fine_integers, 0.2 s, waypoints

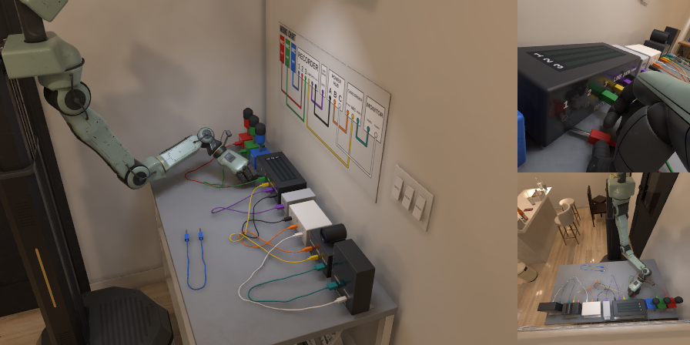R 712 90 808, 45 -4 -89, 33 -92 21, 11, tips 23 35 129, 23 78 131, 8 52 89, -13 49 80. Base. Camera 211 -1566 1894, 26 81 -52, 95 -32 -1
71207,8975,80790,28756,5729,6667,1057,2278,3528,12917,2329,7750,13056,794,5239,8934,-1348,4878,7956,0,0,0

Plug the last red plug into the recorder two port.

71212,8981,80479,28687,5737,6770,1102,2269,3537,12916,2305,7788,13068,790,5269,8873,-1346,4896,7808,31,1,10
